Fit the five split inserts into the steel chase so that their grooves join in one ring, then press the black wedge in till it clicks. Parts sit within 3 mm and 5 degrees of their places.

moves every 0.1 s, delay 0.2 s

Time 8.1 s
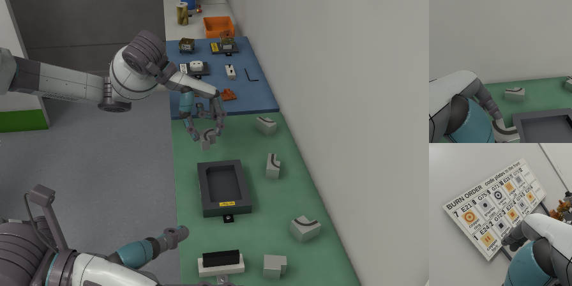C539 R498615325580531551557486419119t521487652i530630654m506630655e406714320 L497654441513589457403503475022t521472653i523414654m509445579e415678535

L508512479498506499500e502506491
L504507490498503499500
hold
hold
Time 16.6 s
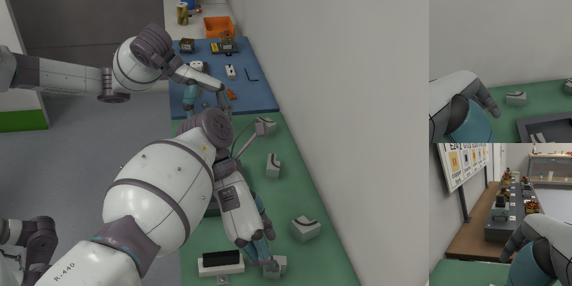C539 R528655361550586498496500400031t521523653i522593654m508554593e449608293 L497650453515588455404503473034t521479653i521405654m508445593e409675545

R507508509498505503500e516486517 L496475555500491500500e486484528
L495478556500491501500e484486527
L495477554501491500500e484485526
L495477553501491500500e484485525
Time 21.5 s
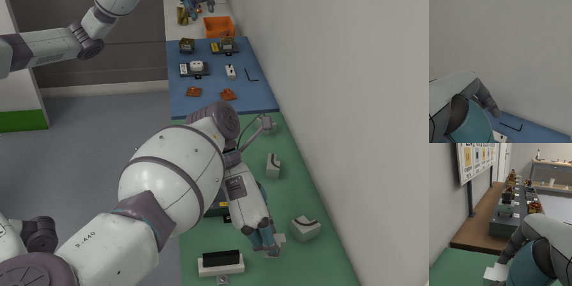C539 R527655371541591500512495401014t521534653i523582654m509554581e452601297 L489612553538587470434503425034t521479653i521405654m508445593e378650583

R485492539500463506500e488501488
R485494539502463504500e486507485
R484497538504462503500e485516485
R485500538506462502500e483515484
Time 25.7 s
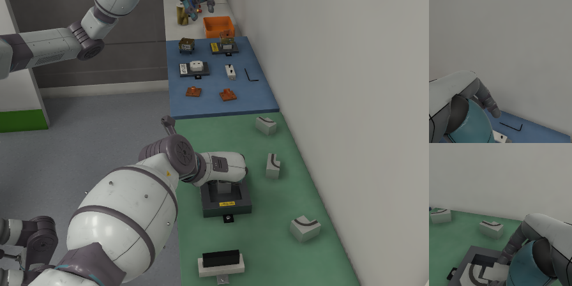C539 R506667421499588548600496509016t522533653i523583654m509556578e439614284 L489612553538587470434503425034t521479653i521405654m508445593e378650583

R499496500
R500489501499500500500t500497500i499502500e502494501
R502482504498501501500t500498500i500501500m500500501e507491505
R508478516496506503500t500494500i499505500m500499503e526482521 Le501500500
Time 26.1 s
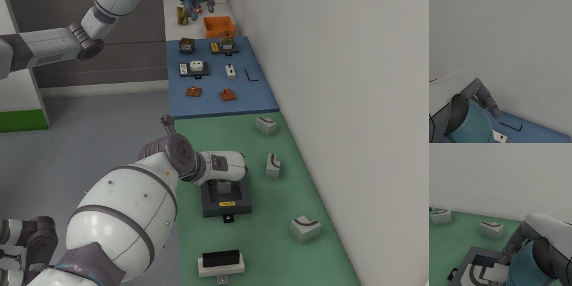C539 R505666421499588548600496509018t522532653i523585655m509556578e439613284 L489612553538587470434503425034t521479653i521405654m508445593e378650583

R515479530493512506500t500492500i499508500m500498508e546474541
R520482542491516507500t500489500i499511500m500498509e558471557
R522487546490517507500t500488500i499512500m500499509
R522491547489518506500t500488500i500512500m499500507
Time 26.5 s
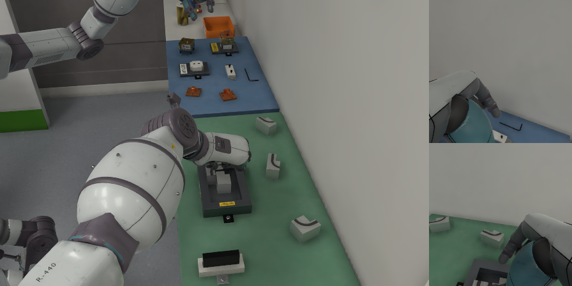C539 R510657429499591542600503497027t521525653i522591655m509554584e454604299 L489612553538588470434503425034t521479653i521405654m508445593e378650583

R522494547488519505500t500491500
R522496548488520505500e542472584
R522499549489520504500e535476589
R523501550488520503500e528480590
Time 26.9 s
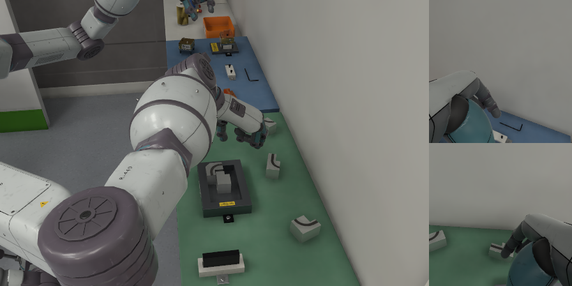C539 R520654450499596527594510466047t521512653i522604655m508554592e475593331 L489612553538588470434503425034t521479653i521405654m508445593e378650583

R523504551488521503500m500500501e523489595
R523507551488522502500e516495596
R522512549489521500500e509500594
R521514545490519499500
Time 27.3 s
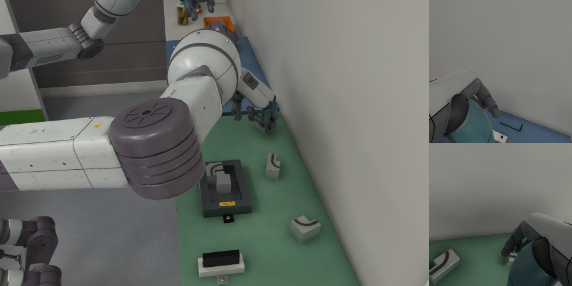C539 R530655470500599511578507438048t521511653i522605655m508554593e484588370 L489612553538588470434503425034t521479653i521405654m508445593e378650583

R515512534492514499500
R510509522495509499500e496501547
R505504510498505499500
hold
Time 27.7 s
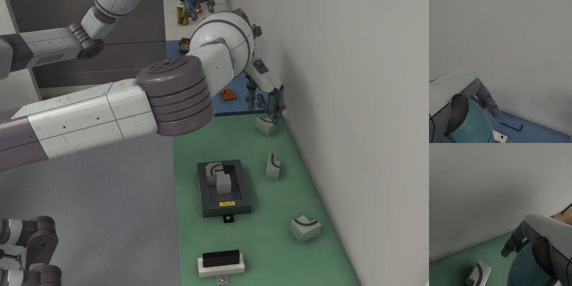C539 R536661485500600500564500423048t521511653i522605655m508554593e484590399 L489612554538588470434503425034t521479653i521405654m508445593e378650583

R500500499500500499500
hold
R501502500
R502509500
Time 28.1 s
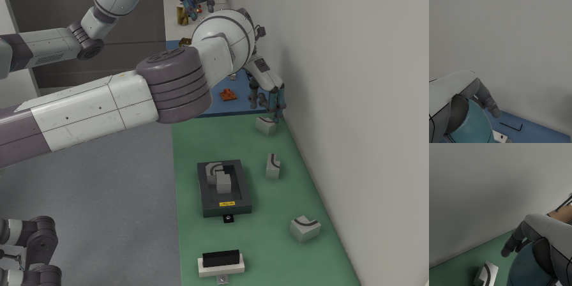C539 R537661485501600499562499422048t521511653i522605655m508554593e483589400 L489612553538587470434503425034t521479653i521405654m508445593e378650583

R502516500499499499500
R501520499
R500518500
R500511500
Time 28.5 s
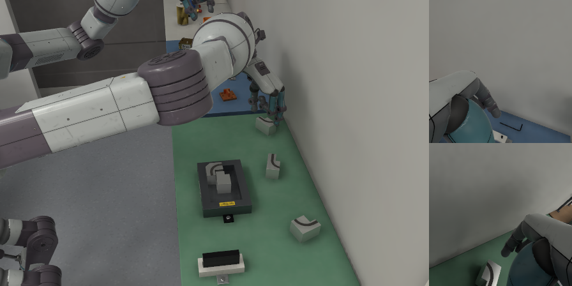C539 R537665485502600498563497423048t521511653i522605655m508554593e484592401 L489612553538587470434503425034t521479653i521405654m508445593e378650583

hold
hold
R500501499500501501500t500503500i500498500
R499502499t500507500i500494500
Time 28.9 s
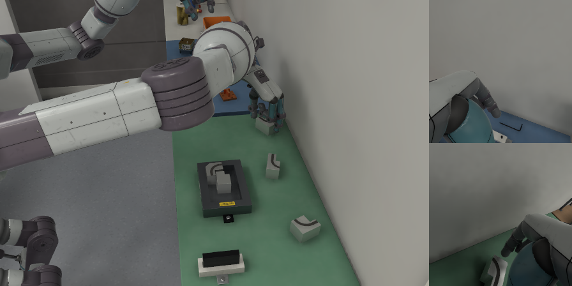C539 R537669485502600498563497422048t521511653i522605655m508554593e484594401 L489612553538587470434503425034t521479653i521405654m508445593e378650583

Rt500510500i500491500
Rt500511500i500489500
Rt500500501i500499500
Rt500504500i500496500m500500498
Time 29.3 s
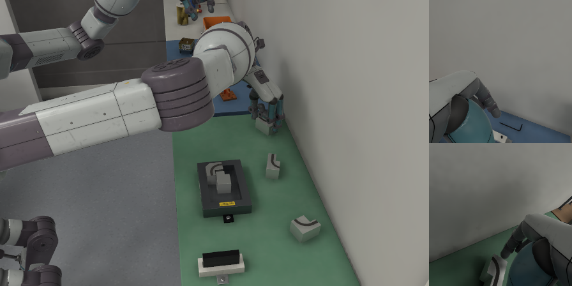C539 R537669485501600498562498422037t521518653i522598655m508554593e484594401 L489612553538587470434503425034t521479653i521405654m508445593e378650583

Rt501512498i501489498m501500496
Rt501522496i502479496
Ri502480496m500500496
R500498500t502522496i503479496m500500496
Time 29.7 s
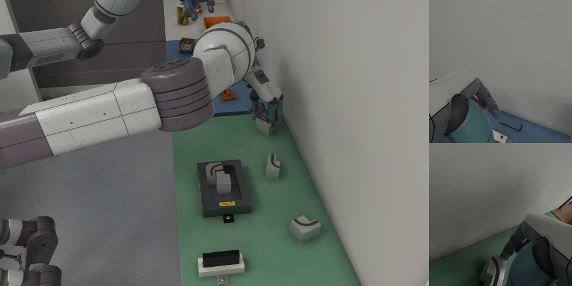C539 R537670485501600498562498422032t521521653i522594654m509554590e484595401 L489612553538587470434503425034t521479653i521405654m508445593e378650583

R500487500m500500496e498491500
R500475499501499500500m500500496e497483496
R498465495501493500500m500500496
R495464488500485501500
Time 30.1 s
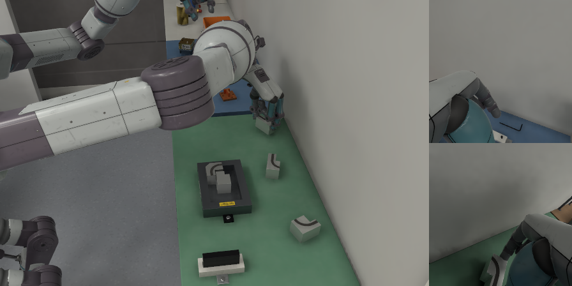C539 R537663485501600499564498423032t522522653i522594654m509554584e484591400 L489612553538587470434503425034t521479653i521405654m508445593e378650583

R491471480500474502500t501522496m500500496
R489481473501465502500e497482434
R488488470501461502500e495489427
R488490470502460502500m500502498e492496425
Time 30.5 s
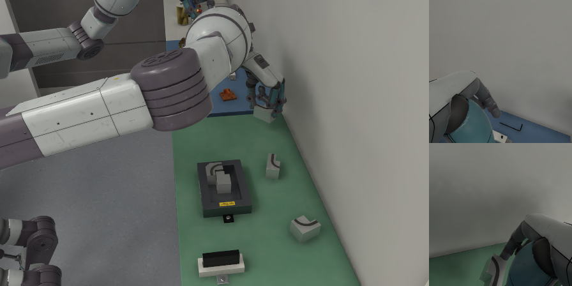C539 R533653476500600499589500455032t521522653i522594654m509554580e483583382 L489612553538587470434503425034t521479653i521405654m508445593e378650583

R487492470502460503500e490505426
R487493470502461503500e487510428
R487495470503461503500e484514431
R488497470503460503500e482518435
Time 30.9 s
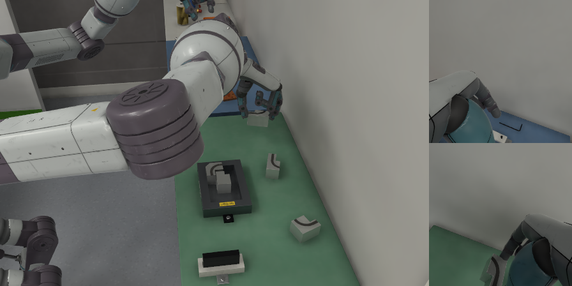C539 R529651465498600498600502505033t521522653i522594654m509556579e479584352 L489612553538587470434503425034t521479653i521405654m508445593e378650583

R488498470504460503500e480521439
R488500471504461503500e480522447
R488501472504462503500e481522455
R489501473504463503500e484523464
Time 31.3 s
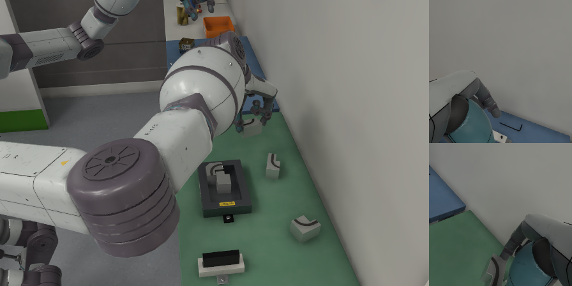C539 R523650453495600499581504559033t521522653i522594654m509556578e472592327 L489612553538587470434503425034t521479653i521405654m508445593e378650583

R490502473504464503500e486523470
R490504474504465503500e489522477
R489507474505464503500e492522483
R489508473505463503500e495520489
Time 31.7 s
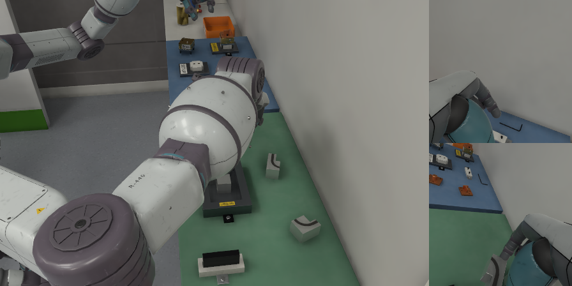C539 R519652441494600500540503592033t521522653i522594654m509556578e466601314 L489612553538587470434503425034t521479653i521405654m508445593e379650583

R490509475504467503500e498518494
R492508481503474502500e500513498
R495505489502483502500
R498501496500492502500
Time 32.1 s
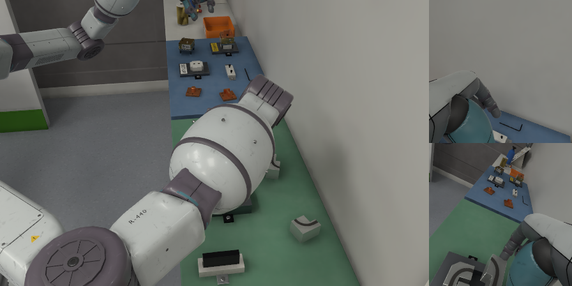C539 R514656431492600502494498600033t521522653i522594654m509556578e464608310 L489612553538587470434503425034t521479653i521405654m508445593e379650583

hold
hold
hold
R500500500500500503500
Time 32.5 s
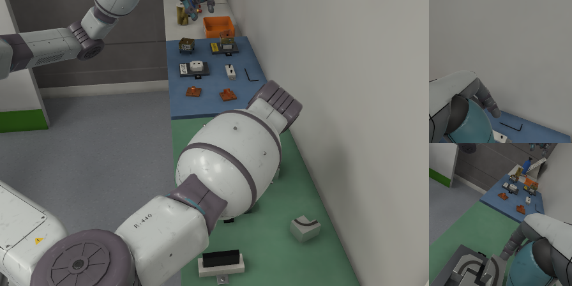C539 R514656430490600501487497599033t521522653i522594654m509556578e465609311 L489612553538587470434503425034t521479653i521405654m508445593e378650583

R501502500500501507500
R501504500500501508500
R501504499500501505500
R500504500
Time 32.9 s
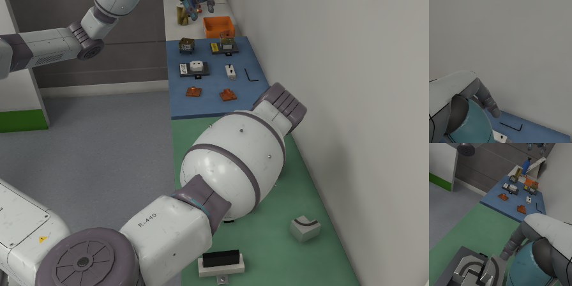C539 R514657430483599501488497599033t521522653i522594654m509556578e466610313 L489612553538587470434503425034t521479653i521405654m508445593e378650583

R499504500
R498504500
R497503499
R497502499
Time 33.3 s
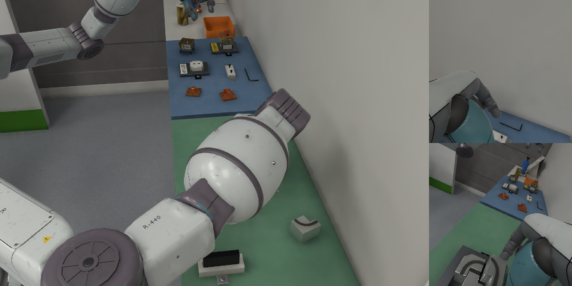C539 R514660430481598501488496599033t521522653i522594654m509556578e466611313 L489612553538587470434503425034t521479653i521405654m508445593e378650583

R496502499500500499500
R496503500500500497500
R496503500501500495500t503522496
R497503500501500494500
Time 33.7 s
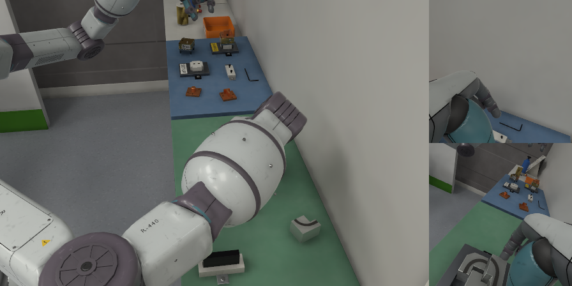C539 R512662430483599501488497599033t520522653i522594654m509556578e465611311 L489612553538587470434503425034t521479653i521405654m508445593e378650583

R498503500501500495500
R499504501500500496500
R499504501e499499499
R499503502e500499500
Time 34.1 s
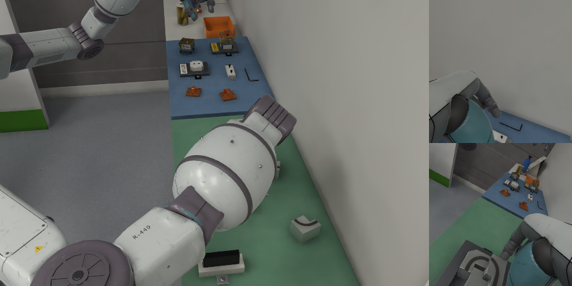C539 R512664430491600502488497599033t521522653i522594654m509556578e464612309 L489612553538587470434503425034t521479653i521405654m508445593e378650583

R500503502e500499500
R500504502e501501501
R500503501
R499503500
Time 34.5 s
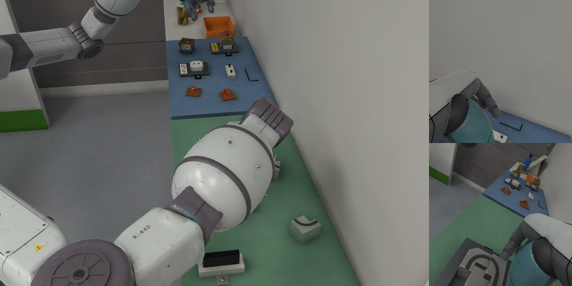C539 R512666431491600502488497599033t521522653i522593654m509556578e464612310 L489612553538587470434503425034t521479653i521405654m508445593e378650583

hold
hold
hold
R500499500t502511499i501490499
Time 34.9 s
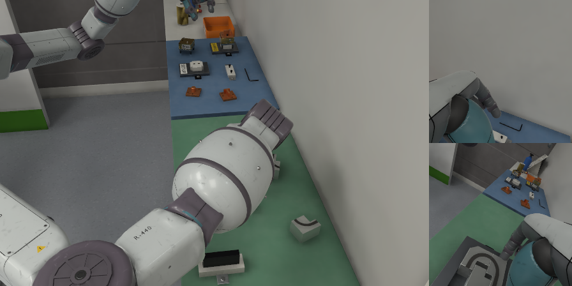C539 R512667431491600502488497599033t521522653i522594654m509556578e464612309 L489612553538587470434503425034t521479653i521405654m508445593e379650583

Rt500501500i500500501
R500498500t500499500i500501500
hold
R500498500t500499500i500500499
R500497500i500501500
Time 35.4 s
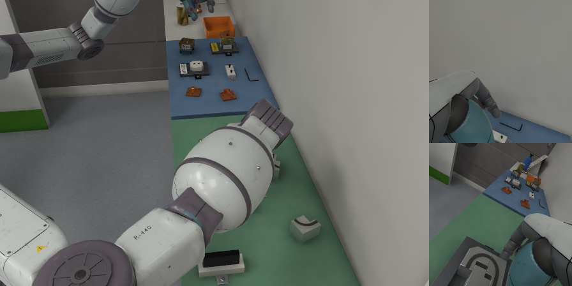C539 R512666431491600502488497599036t521520653i522596654m509556578e464612310 L489612553538587470434503425034t521479653i521405654m508445593e379650583

R500489499500501500500t500495500i500505500m500500501
R502482497501505499500t500498500i500502500m500499504
R507480490501516496500t500499500i500499500m500499506e485492482
R511483484502527494500t501502500i500498500m500498509e475491471
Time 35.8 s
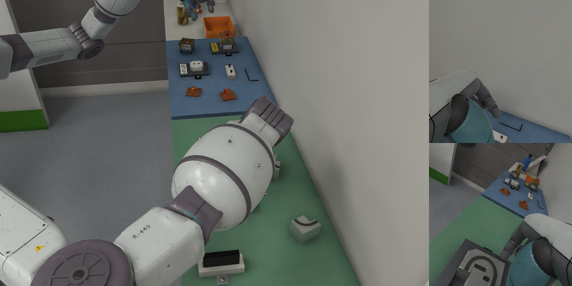C539 R512662430492600503491496600040t521517653i522599654m509556580e463611308 L489612553538587470434503425034t521479653i521405654m508445593e379650583

R513486480504533493500m500499509e470494468
R514490479505536493500m500500507
R515494480505536493500m500500504
R515496481506536493500m500500502
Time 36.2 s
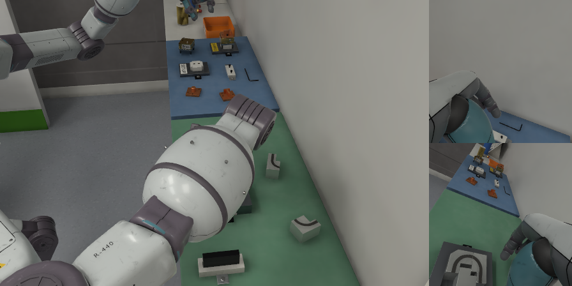C539 R518656423503600508535491593037t522518653i522597654m509554590e453609296 L489612553538587470434503425034t521479653i521405654m508445593e378650583

R515496481508536493500
R515497480509535494500m500500501
R515498480510535494500
R515500480511535495500e493504494
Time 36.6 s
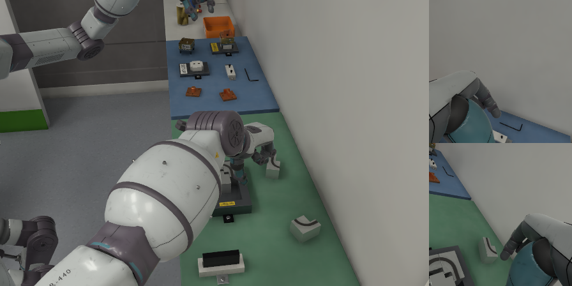C539 R526654415517598514575478562037t522518653i522597654m509554592e444611289 L489612553538587470434503425034t521479653i521405654m508445593e378650583

R515501481513534495500e495502496
R515501481514534496500
R515503480515534497500
R516504480515534497500
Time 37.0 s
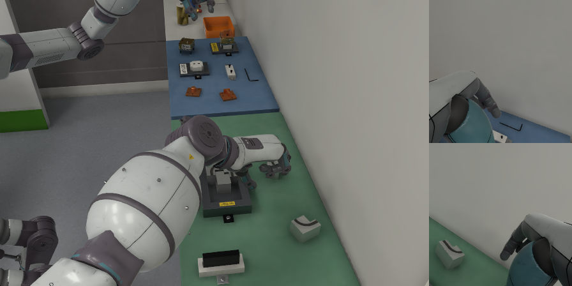C539 R533654407530593521593467514037t522518653i522597654m509554593e442613287 L489612553538587470434503425034t521479653i521405654m508445593e378650583

R516506480516533498500
R516507481517532498500
R515508481519532499500e514502512
R515510481520531500500e514500512
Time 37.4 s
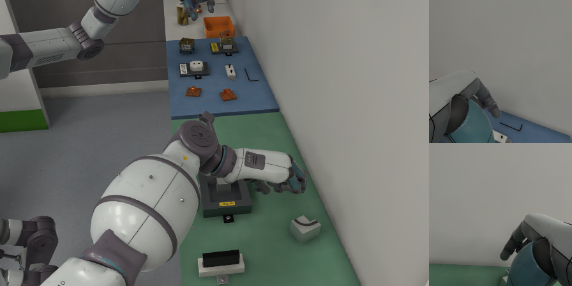C539 R541655398545585527584469455037t522518653i522597654m509554593e445615289 L489612553538587470434503425034t521479653i521405654m508445593e379650583

R516511480520530500500
R515513481520528500500
R512511485517523501500
R508509489513517501500
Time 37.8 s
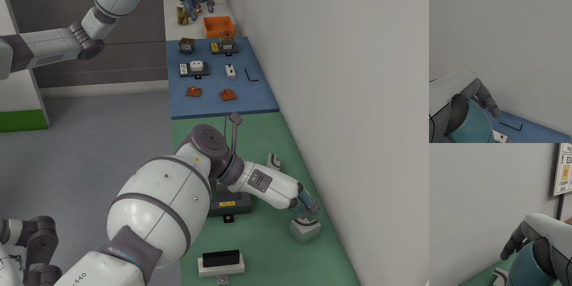C539 R547659391556577531561487422037t522518653i522597654m509554593e450616293 L489612553538587470434503425034t521479653i521405654m508445593e379650583

R504505495507510500500
R502502498
hold
hold
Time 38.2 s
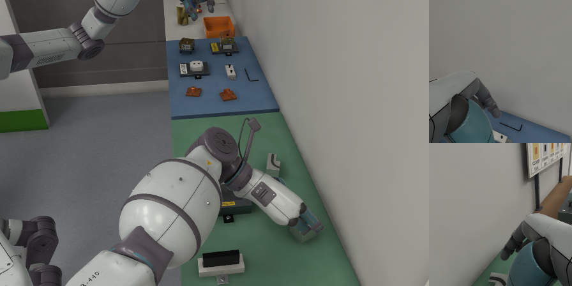C539 R549661388560574531548498412037t522518653i522597654m509554593e451618295 L489612553538587470434503425034t521479653i521405654m508445593e379650583

R500508500499500501500
R499516501
R499520501
R500518500e501502501
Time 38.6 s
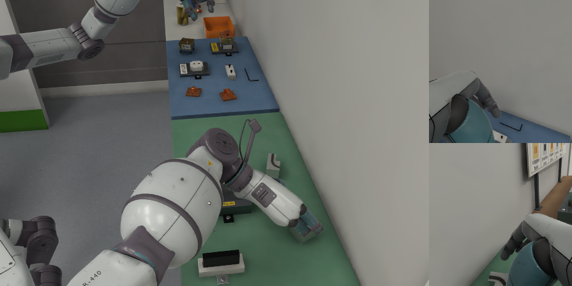C539 R549665388559575530548498412037t522518653i522597654m509554593e452618295 L489612553538587470434503425034t521479653i521405654m508445593e379650583

R500511500
R500504500500499500500
hold
hold
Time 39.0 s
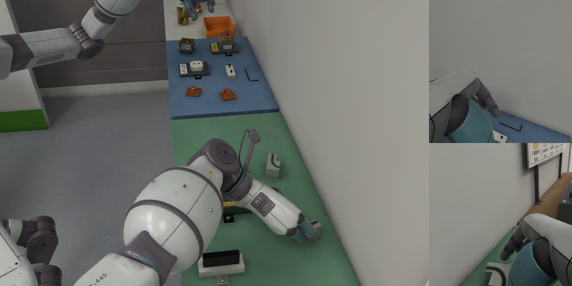C539 R549669388559574531548497412037t522518653i522597654m509554593e452619295 L489612553538587470434503425034t521479653i521405654m508445593e379650583

R500501500t500502500i500499500
R500502500501501500500t500505500i500495500
R500502500t500508500i501492500
Rt500511500i501490500
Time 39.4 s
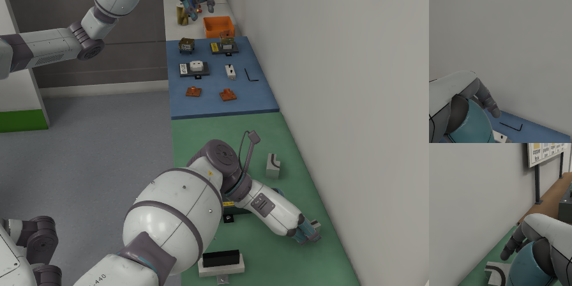C539 R549670388560574531548498412033t522521653i522594654m509554593e452619295 L489612553538587470434503425034t521479653i521405654m508445593e379650583

Rt500511500i501489501
Rt500500499i500499500
Rt500505498i500494498m500500498
Rt501514497i502486496m500499496
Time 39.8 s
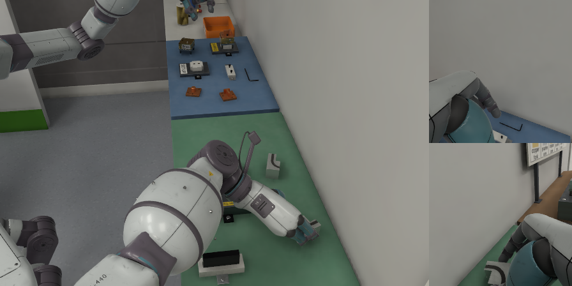C539 R549670388560574531548498412023t522528653i522588655m509554593e452619295 L489612553538587470434503425034t521479653i521405654m508445593e379650583

Rt502519496i503481495
R500498500t501518496m500500496
R500488500t501519496i503480496m500500496
R500477500m500500496
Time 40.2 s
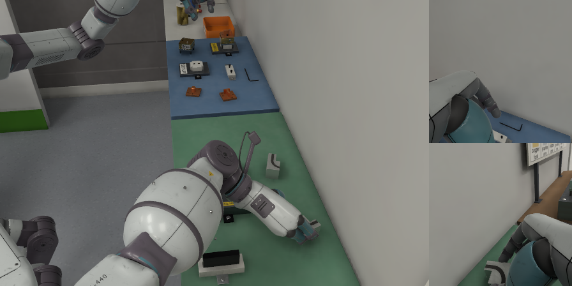C539 R550670388559574531548498412020t521530653i523586654m509554588e452619295 L489612553538587470434503425034t521479653i521405654m508445593e379650583

R496467502499497500500m500500496
R491462505498492502500t504520496i503481495m500500496
R481465512496482505500e485488487
R471473519495472507500t504520495m500500497e477489480
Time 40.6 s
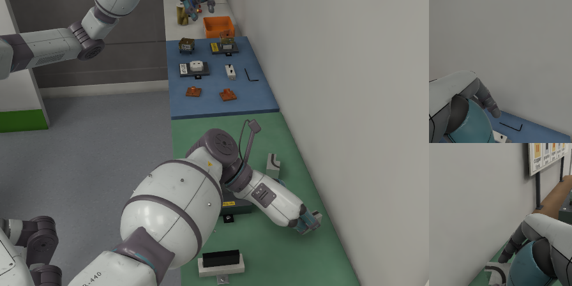C539 R547656389555576534555498416020t520530653i523586655m509554583e450617294 L489612553538587470434503425034t521479653i521405654m508445593e379650583

R465482522496465507500
R463489523498463506500m500501498
R464495523502462504500
R464501524505462503500
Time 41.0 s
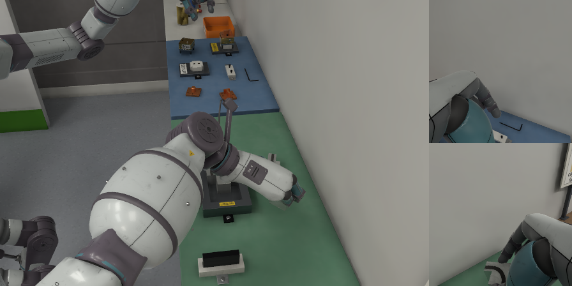C539 R531651400527583549588500453020t521530653i523586655m509554580e440615285 L489612553538587470434503425034t521479653i521405654m508445593e378650583

R465508522508463502500m500502499
R468511521510467501500
R475512515510475500500
R484509510508483499500
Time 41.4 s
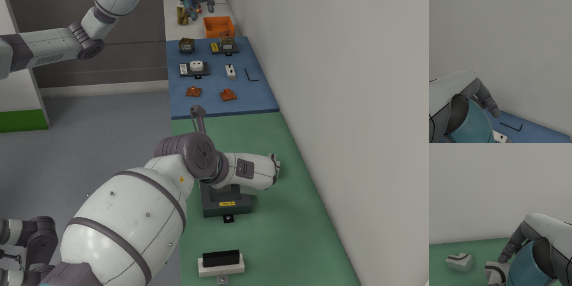C539 R517654409499579561600504496021t521530653i523586655m509556579e430617278 L489612553538587470434503425034t521479653i521405654m508445593e378650583

R492505505505491500500
hold
hold
R500500499
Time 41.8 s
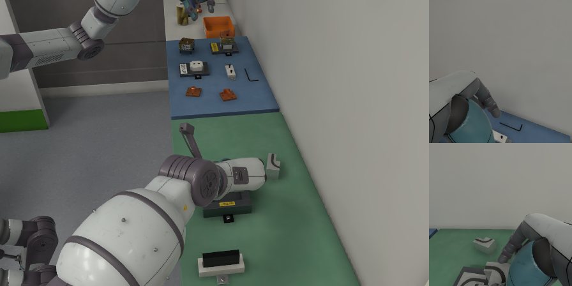C539 R512656412489575566599503512021t521530653i523586655m509556579e427618277 L489612553538587470434503425034t521479653i521405654m508445593e379650583

hold
hold
R500500500
R500502500501501500500
R500504499
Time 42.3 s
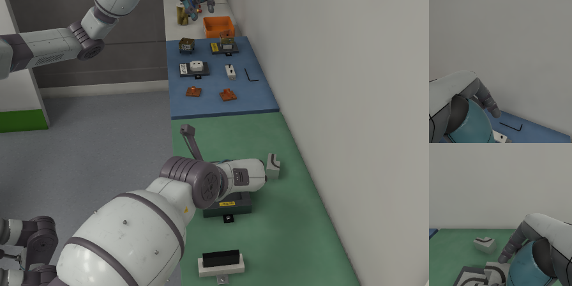C539 R513657412489574566599504512021t521530653i523586655m509556579e427618277 L489612553538587470434503425034t521479653i521405654m508445593e379650583

R499504499
R499504499500501499500t504519495
R499504500
R498503500
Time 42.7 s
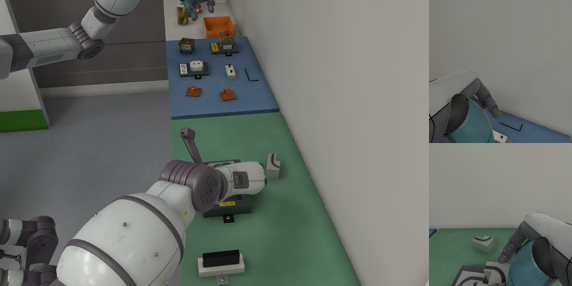C539 R513659411490574567599504511021t521530653i523586655m509556579e427618277 L489612553538587470434503425034t521479653i521405654m508445593e378650583

R497503500
R496503499
R496503499500500499500
R497503499500500498500
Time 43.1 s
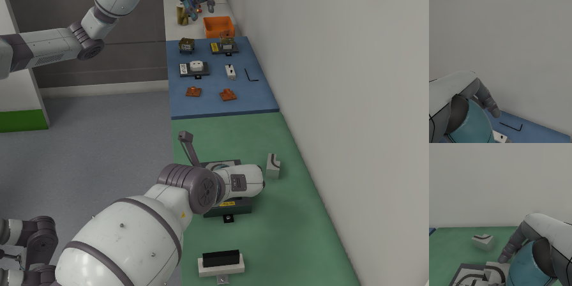C539 R512661411491574567599503510021t522530653i523586655m509556579e426618276 L489612553538587470434503425034t521479653i521405654m508445593e378650583

R498504500501499497500
R499504501501499497500
R499504501501500497500
R499503501
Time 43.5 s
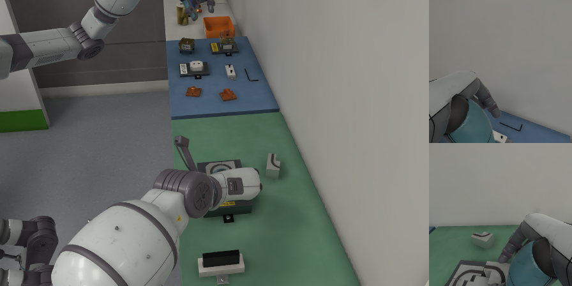C539 R511663411493574567599499511021t522530653i523586655m509556579e425619276 L489612553538587470434503425034t521479653i521405654m508445593e379650583

R499503502500500499500
R500502504
R500502505
R500502505
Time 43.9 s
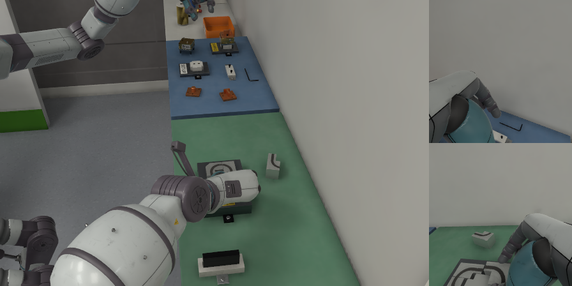C539 R511665412495574567599497511021t522530653i523586655m509556579e426619276 L489612553538587470434503425034t521479653i521405654m508445593e379650583

R499502504
R499503502
R500504501
R500503500
